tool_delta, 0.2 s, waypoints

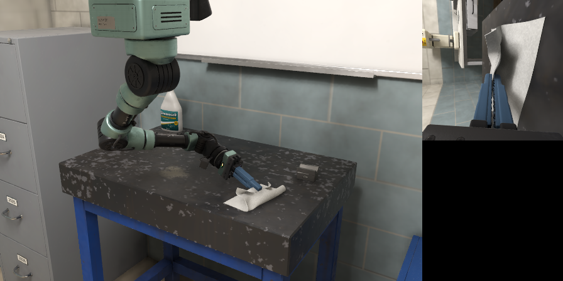R 132 522 1095, 66 37 -65, -26 93 26, 2. Camera 552, 0 32 95, 100 0 0

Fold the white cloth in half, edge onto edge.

R500500500500500500522
